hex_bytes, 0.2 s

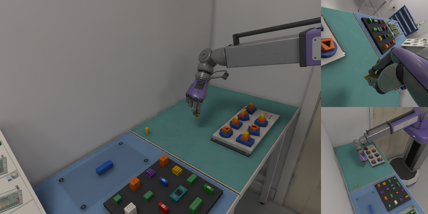R 128 437 750, -15 99 7, -40 1 -92, 0, tips 16 41 121, 23 60 122, 6 52 123, -8 28 64, -17 31 56. Base. Camera 1272, -3 47 88, 100 6 0

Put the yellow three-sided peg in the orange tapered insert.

A378587B07E17D86EBFFF8008147F38007F27F28017F17F3800800800800800800800800800
